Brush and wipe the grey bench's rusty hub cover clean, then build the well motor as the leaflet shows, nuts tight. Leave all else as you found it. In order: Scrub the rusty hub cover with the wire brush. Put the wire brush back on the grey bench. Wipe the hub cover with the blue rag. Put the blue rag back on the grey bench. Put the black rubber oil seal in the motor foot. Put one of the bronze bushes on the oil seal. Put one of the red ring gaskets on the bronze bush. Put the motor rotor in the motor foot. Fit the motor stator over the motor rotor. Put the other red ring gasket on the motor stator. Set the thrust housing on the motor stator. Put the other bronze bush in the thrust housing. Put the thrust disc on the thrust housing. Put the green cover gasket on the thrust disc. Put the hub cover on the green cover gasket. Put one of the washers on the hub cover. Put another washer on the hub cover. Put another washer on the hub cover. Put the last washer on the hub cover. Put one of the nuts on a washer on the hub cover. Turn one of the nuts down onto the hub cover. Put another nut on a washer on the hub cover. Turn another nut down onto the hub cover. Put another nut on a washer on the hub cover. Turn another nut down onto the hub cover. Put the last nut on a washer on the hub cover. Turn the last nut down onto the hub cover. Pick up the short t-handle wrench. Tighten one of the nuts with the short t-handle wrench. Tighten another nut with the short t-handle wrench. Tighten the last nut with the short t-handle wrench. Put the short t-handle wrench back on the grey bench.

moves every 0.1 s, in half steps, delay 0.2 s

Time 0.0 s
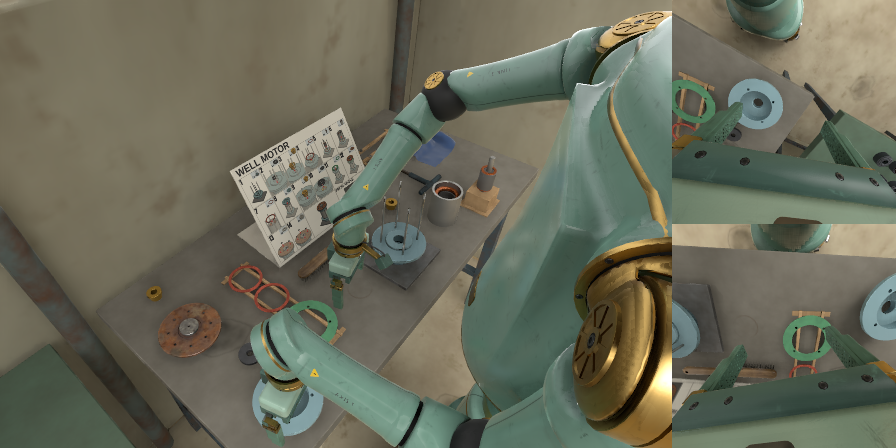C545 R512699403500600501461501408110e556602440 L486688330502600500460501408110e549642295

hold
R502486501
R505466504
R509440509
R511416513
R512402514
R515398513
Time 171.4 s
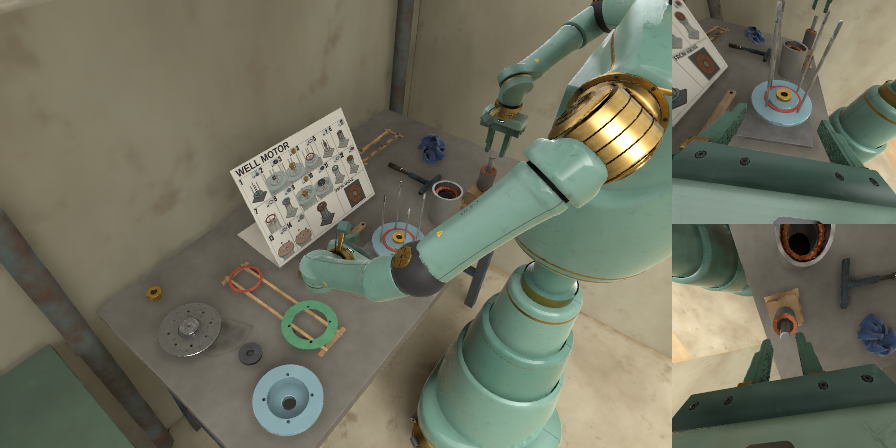C545 R616689513502600500422501562032e675603544 L527705438560539570576501435100e538638365

R500536500
R502534501
R500528500
R501520498
hold
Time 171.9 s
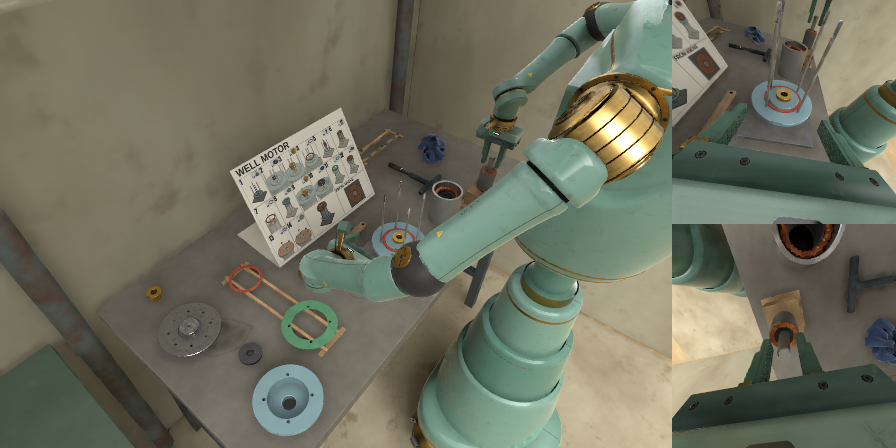C545 R616698513502600500422501562032e673608542 L527705438560539570576501435100e538638365

hold
hold
R500500500502500501468
hold
R500500500500500500500
hold
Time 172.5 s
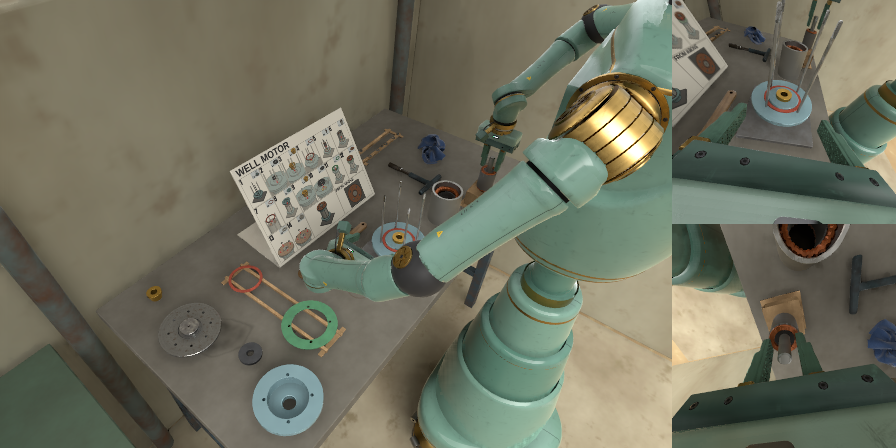C545 R616700513501600501422500562015e672608542 L527705438560539570576501435100e538638365

hold
hold
R500492500e499490502
R500484500
R500472500
R500462500
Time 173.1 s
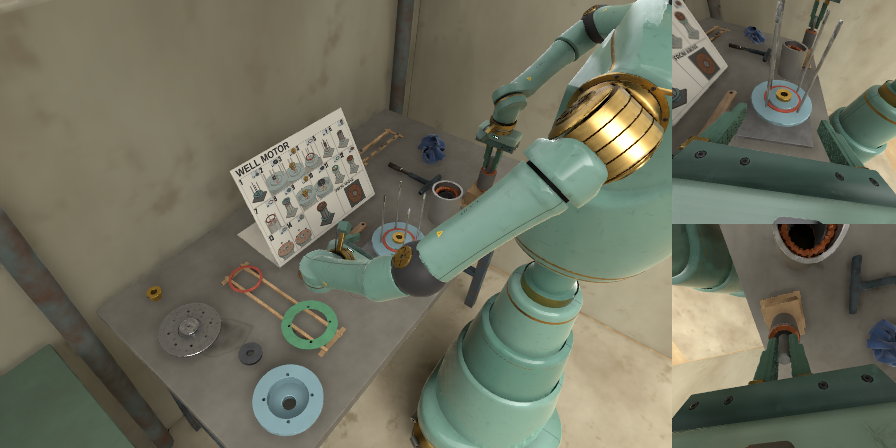C545 R616700513501600500422501562016e672607542 L527705438560539570576501435100e538637366

R500452500
R498452499
R498456499
R498456499
R500448497
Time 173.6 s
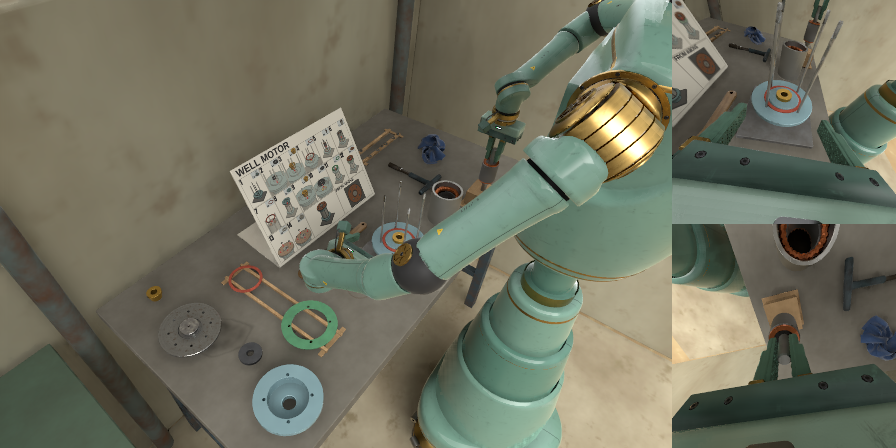C545 R616691513501600500422501562016e675603543 L527705438560539570576501435100e538637366

R501438498
R501432498
R498430499
R494430498
R489436495
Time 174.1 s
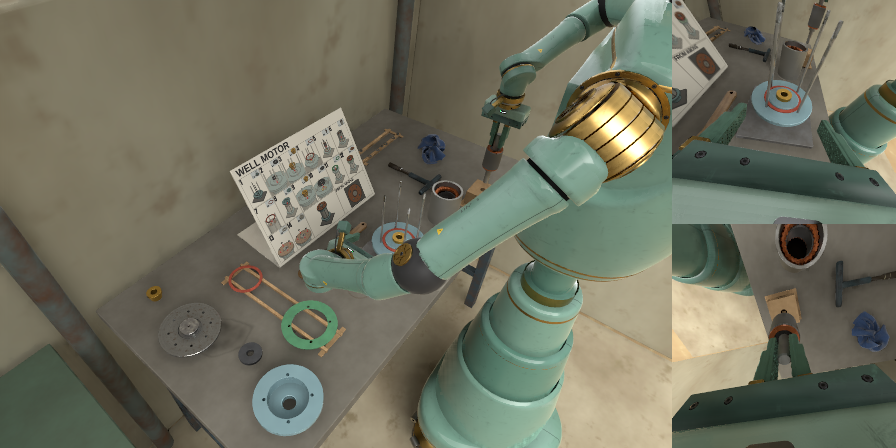C545 R616677513501600500422501562016e678596545 L527705438560539570576501435100e538637366

R471452482
R454472469
R439486461
R433490459
R432490461
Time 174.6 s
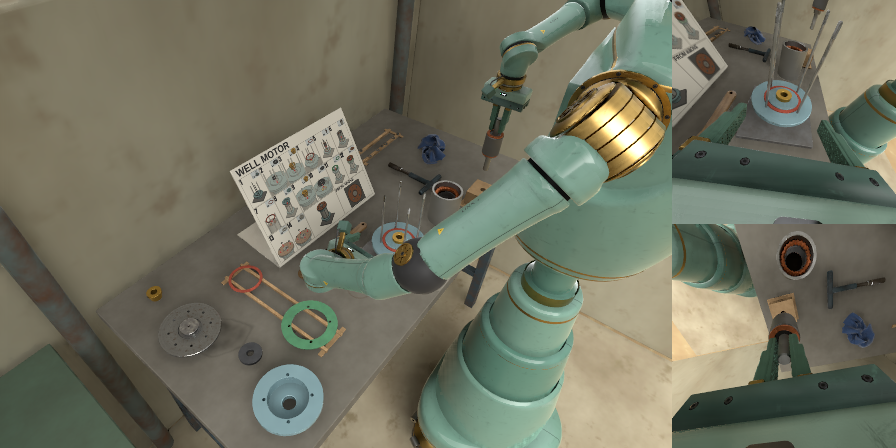C545 R609666509502600500422501562016e668595546 L528705438560539570576501435100e538637366

R433490459
R433490459
R432490458
R432490458
R433490456
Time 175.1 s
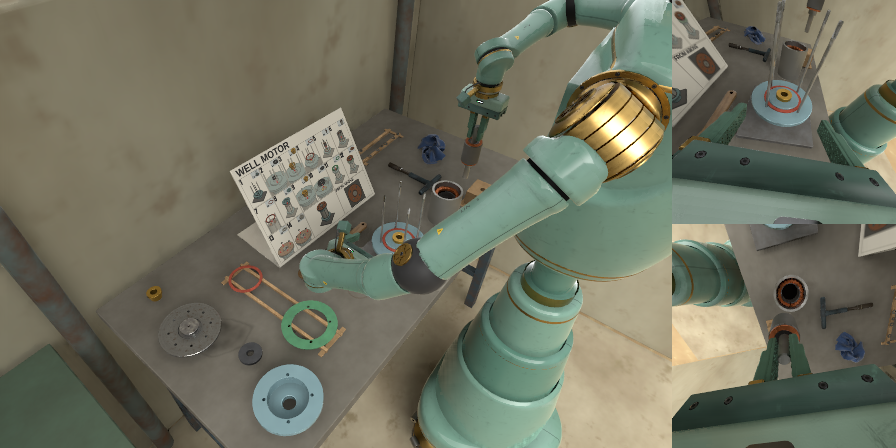C545 R592666499502600500422501562016e646599543 L527705438560539570576501435100e538637366

R433490456
R433490459
R435490460
R439492461
R455494467
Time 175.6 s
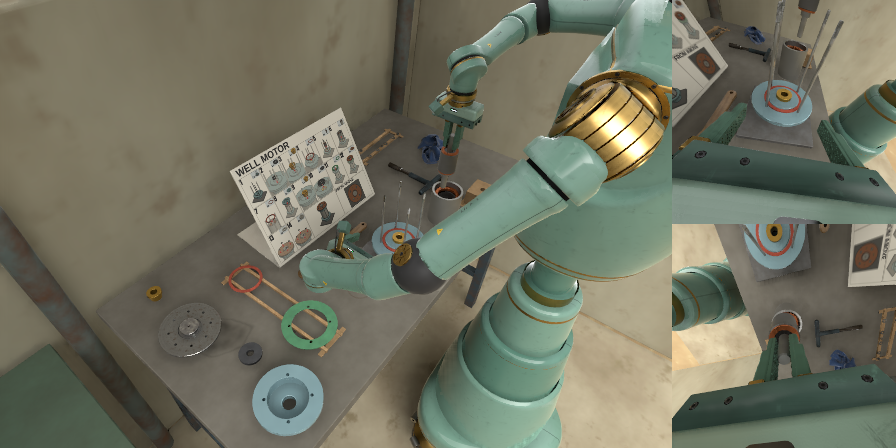C545 R574665488502600500422501562016e627601535 L527705438560539570576501435100e538637366

R468498472
R479500477
R485502479
R487502481
R487502481
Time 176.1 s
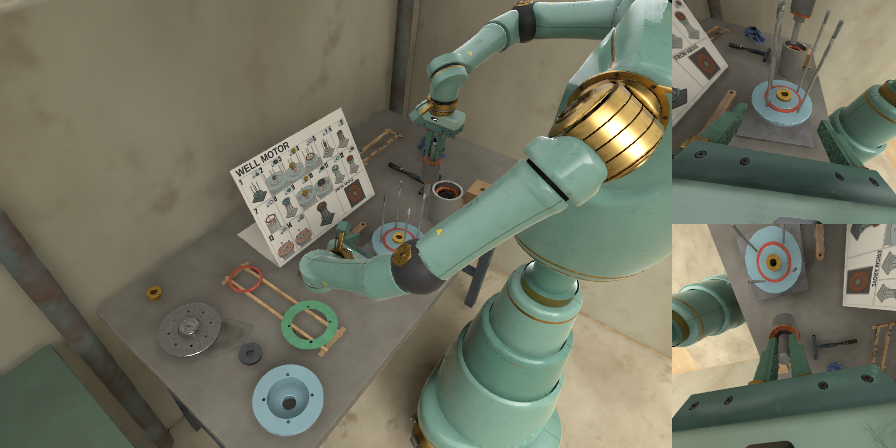C545 R563666480501600500422501562016e618602528 L527705438560539570576501435100e538637366

R490500483
R494500488
R498496493
hold
hold
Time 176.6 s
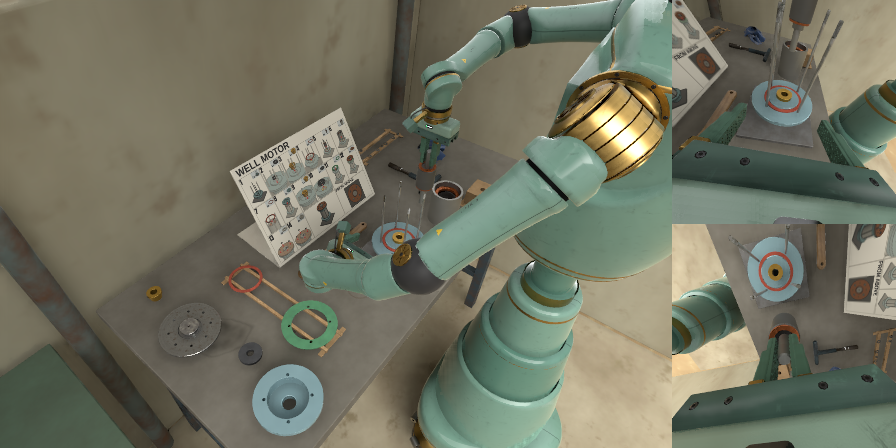C545 R561669476501600500422501562016e615603525 L527705438560539570576501435100e538637366

hold
R494496491
R487500481
R478506469
R471508464499500502500
R469508460
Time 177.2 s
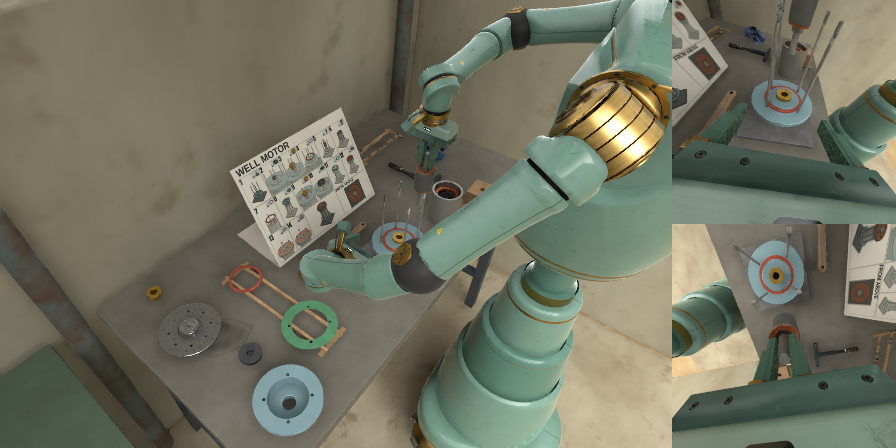C545 R558670474501600500422501562016e612604522 L527705438560539570576501435100e538637366

R469508460
R469510460
R470510463
R475508467
R480508473499500502500
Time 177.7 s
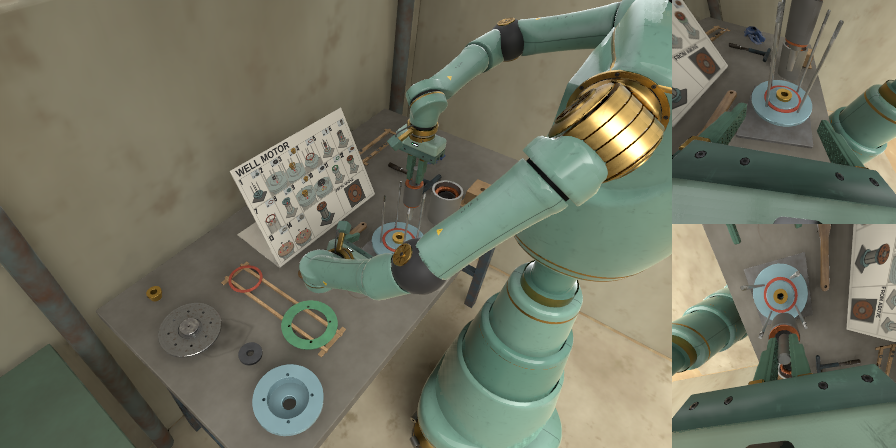C545 R550674464501600500422501562016e604607511 L527705438560539570576501435100e538637366

R485510479
R487510483
R494510488
R498508493
R501504498
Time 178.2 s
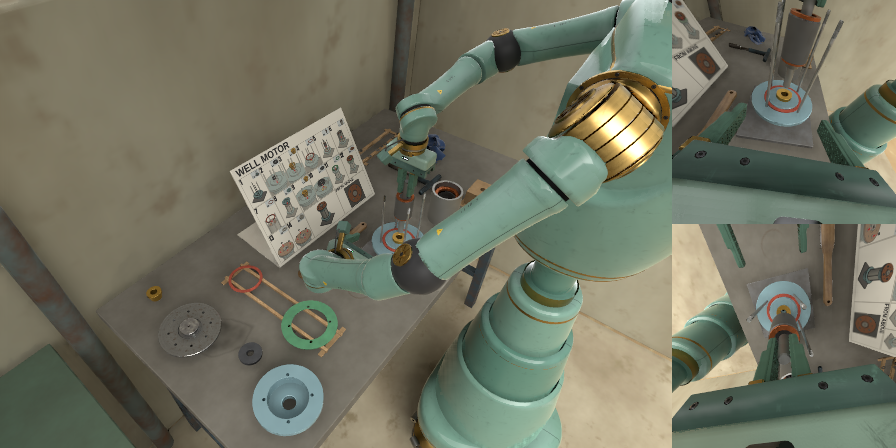C545 R545679458500600499422501562016e602610504 L527705438560539570576501435100e538637366

R503500500
hold
hold
R500492500
hold
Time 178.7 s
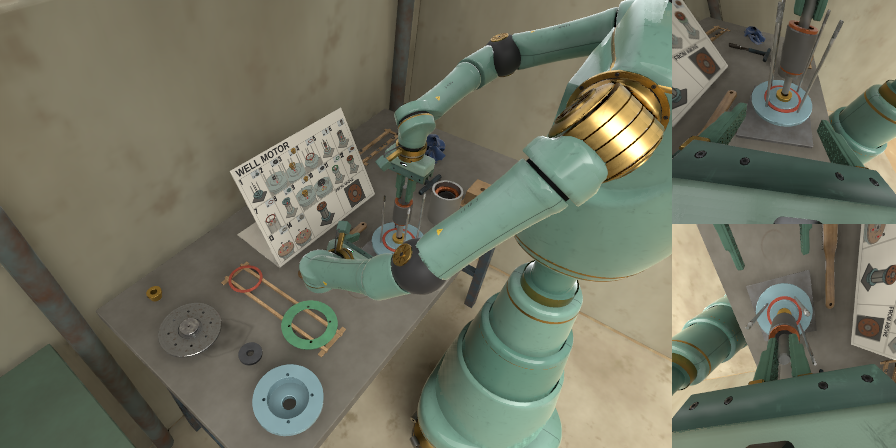C545 R545681458500600499422501562016e602611504 L527705438560539570576501435100e538637366

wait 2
R503494500
R503496500
R503500500
R502502501
R503504500
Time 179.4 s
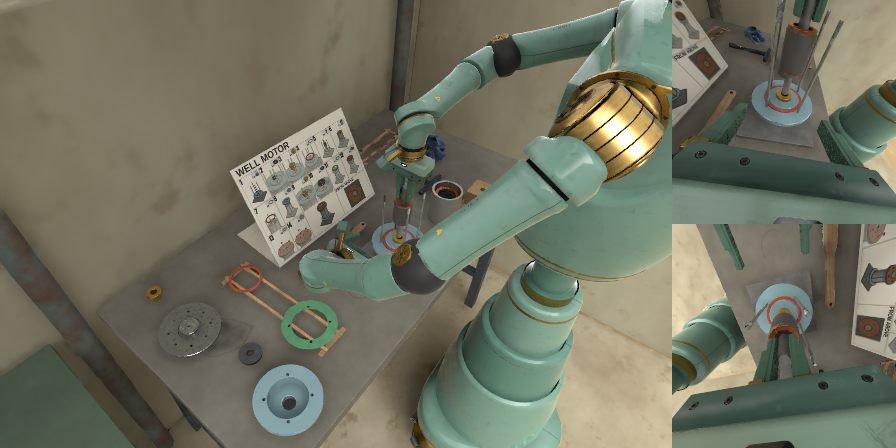C545 R545682458500600499422501562016e602611503 L527705438560539570576501435100e538637366

R503504500
R501504498
R501504498
R501502498
R501498498
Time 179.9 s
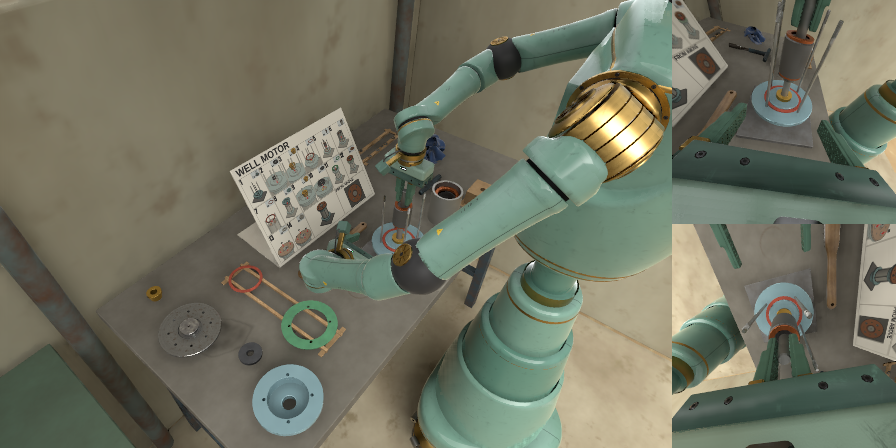C545 R545685458500600499422501562016e602613503 L527705438560539570576501435100e538637366

R501496498
hold
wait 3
R502494501
R502496501
R503502500
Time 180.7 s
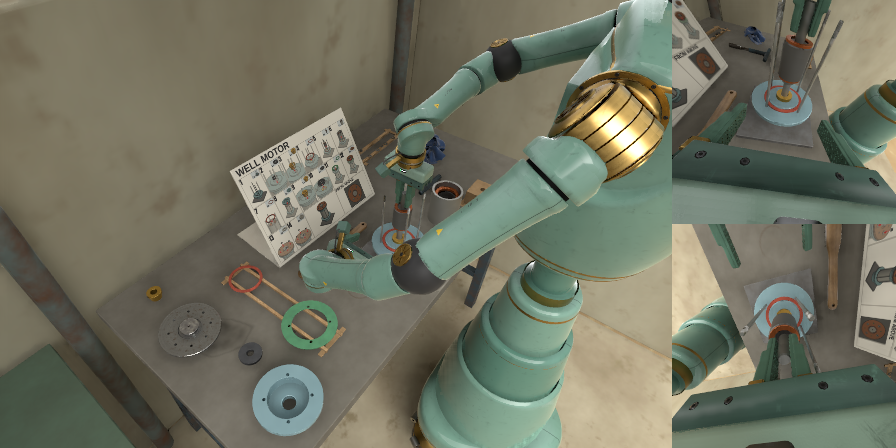C545 R545686458500600499422501562016e602614502 L527705438560539570576501435100e538637366

R501504498
R501506498
R501506498
R501504498
R503500500
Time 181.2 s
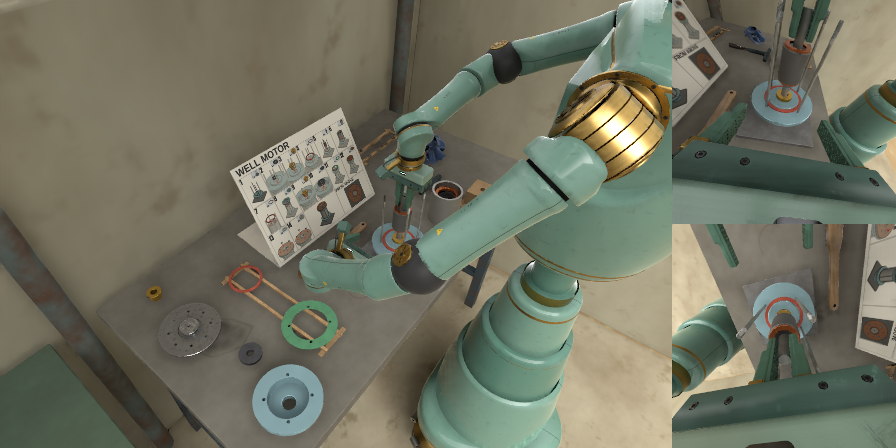C545 R545689458500600499422501562016e603615501 L527705438560539570576501435100e538637366

R501496498
hold
hold
hold
hold
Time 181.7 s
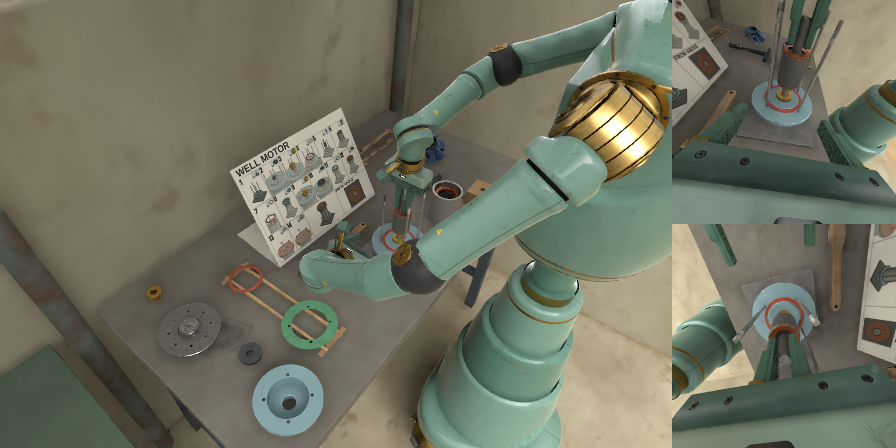C545 R545690458500600499422501562016e603616501 L527705438560539570576501435100e538637366

hold
R501494498
R500496500
R501500498
R503502500
R503500500
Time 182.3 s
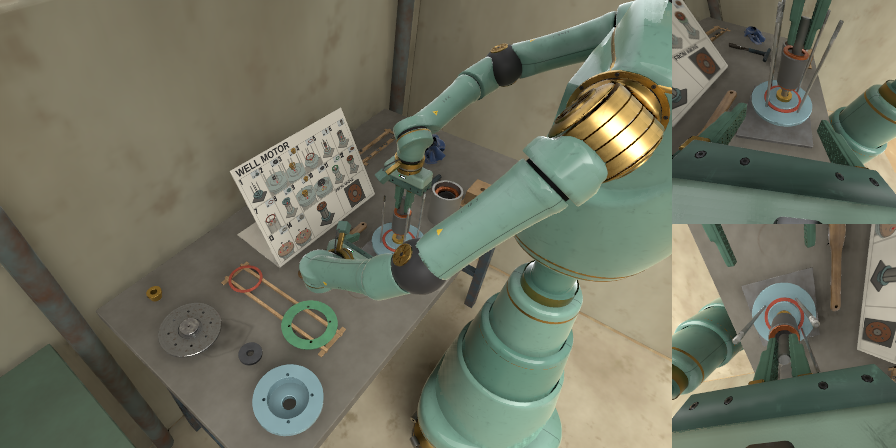C545 R545691458500600499422501562016e603616500 L527705438560539570576501435100e538637366

R500498500
hold
hold
hold
hold
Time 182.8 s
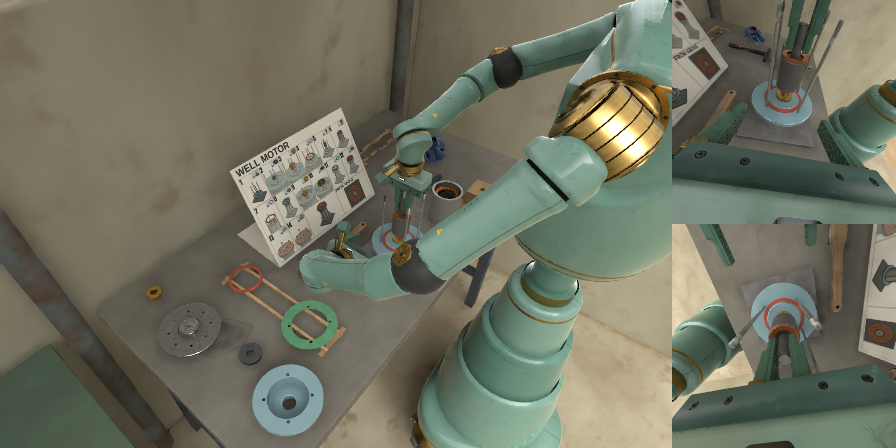C545 R545692458500600499422501562016e603617500 L527705438560539570576501435100e538637366

R503494500
R503496500
R500498500
R500500500
R501500498
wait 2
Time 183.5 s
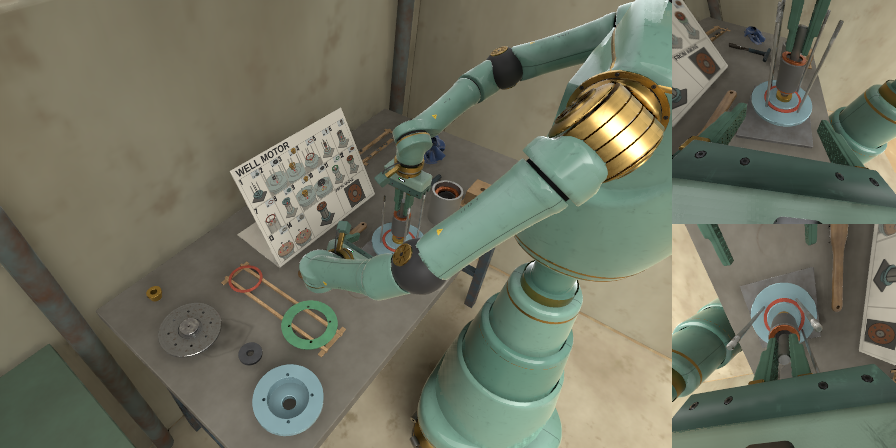C545 R545693458500600499422501562016e603617499 L527705438560539570576501435100e538637366

R500494500
hold
hold
hold
hold
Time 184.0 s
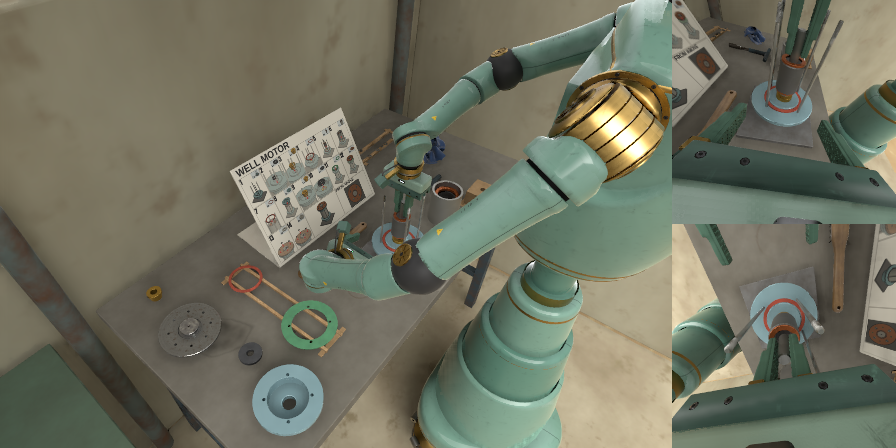C545 R545694458500600499422501562016e603618499 L527705438560539570576501435100e538637366

hold
R501492498
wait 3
R501494498
R501498498
R501500498
R501500498
R501498498
hold
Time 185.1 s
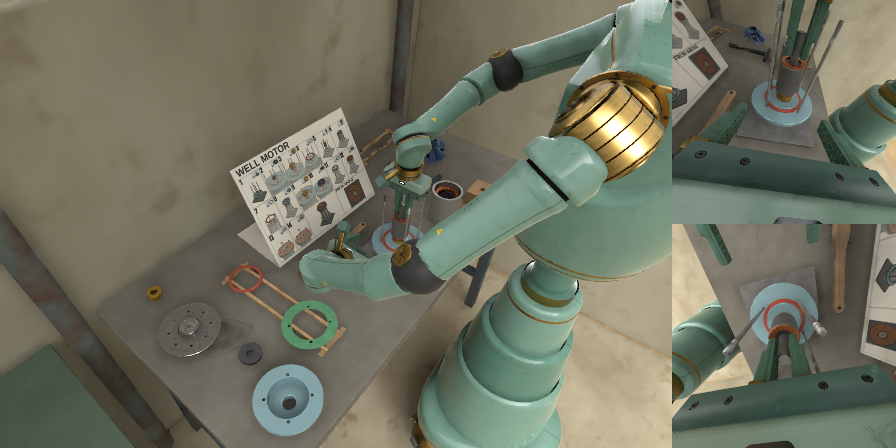C545 R545695458501600499422501562016e603618499 L527705438560539570576501435100e538637366

hold
hold
R500496500
R500494500
R501500498500500500519
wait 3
R502498501
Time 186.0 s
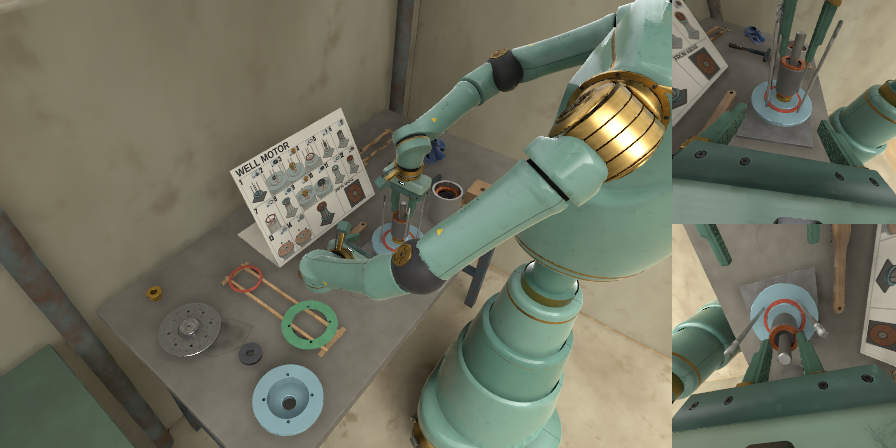C545 R545695457501600499422501562035e603618498 L527705438560539570576501435100e538637366

R502488501
R502476501
R500464500
R502458501e498484516
R502460501
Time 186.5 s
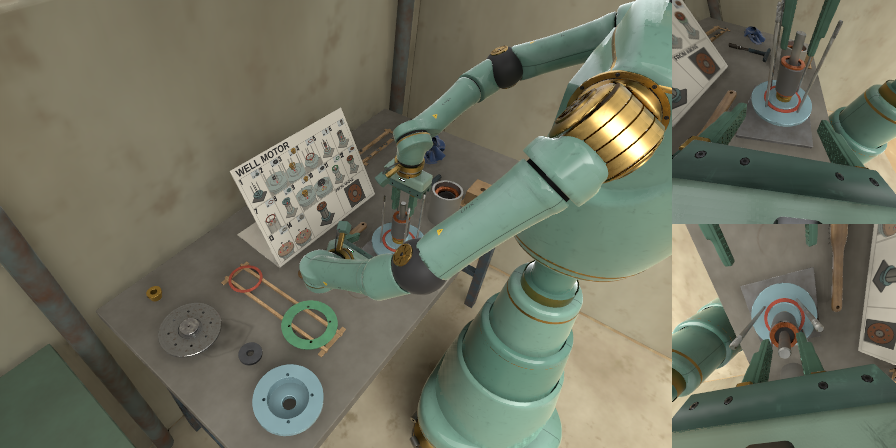C545 R545690458500600499422501562035e602616500 L527705438560539570576501435100e538637366

R503470500
R501484498
hold
hold
hold
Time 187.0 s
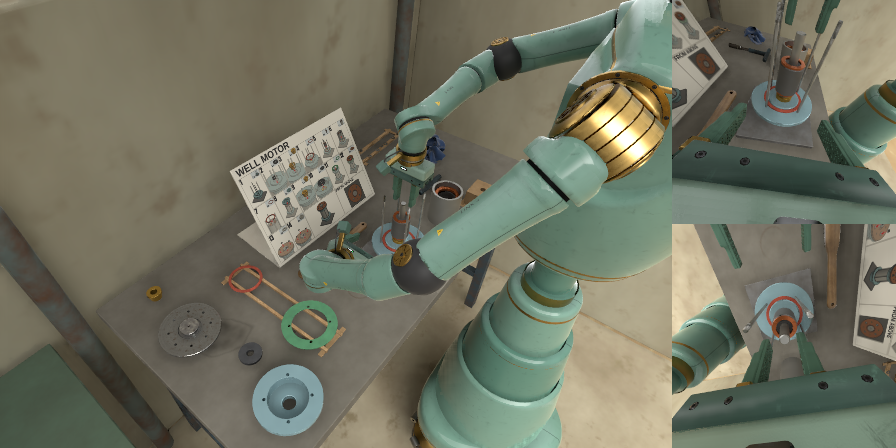C545 R545684458500600499422501562035e602613503 L527705438560539570576501435100e538637366

R509484509500500500506
R516470519500500500519
R528458533
R541456542500500500520
R556472553
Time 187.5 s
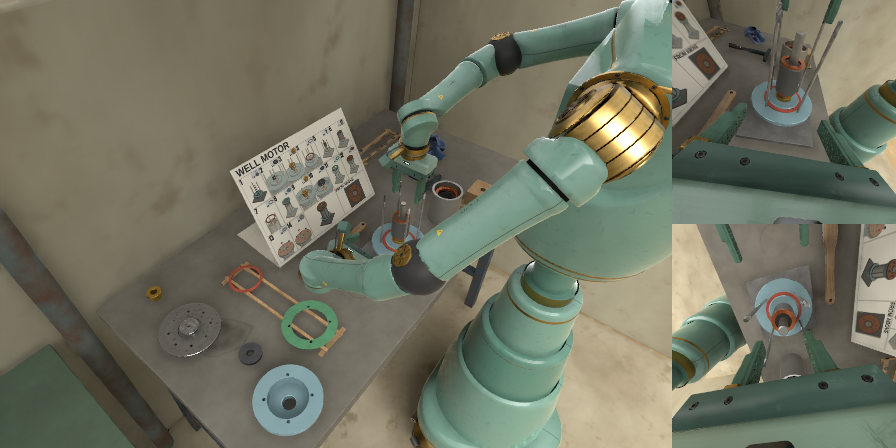C545 R548679461500600500422500562054e604610508 L527705438560539570576501435100e538637366

R564494562501500498520
R571508566
R572514567500500497515e571506562
R573520566e574510554
R570528563501500498500
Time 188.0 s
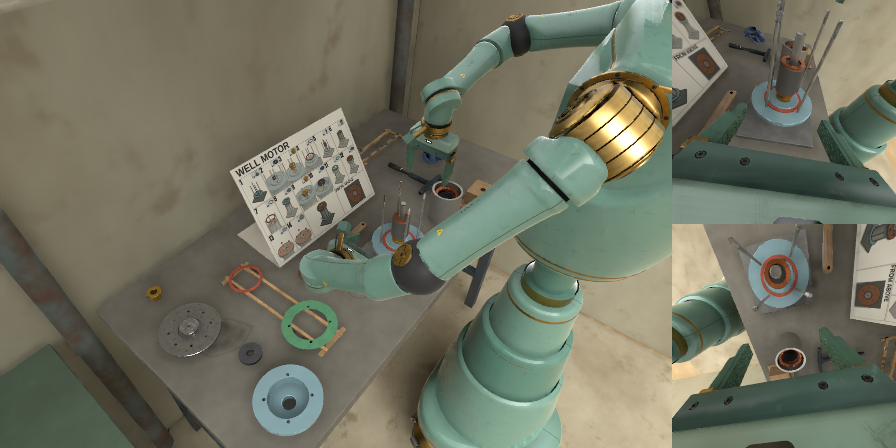C545 R564677477500600500422500562109e618608526 L527705438560539570576501435100e538637366

R564542559
R556558553
R551566552
R546564549
R536554536
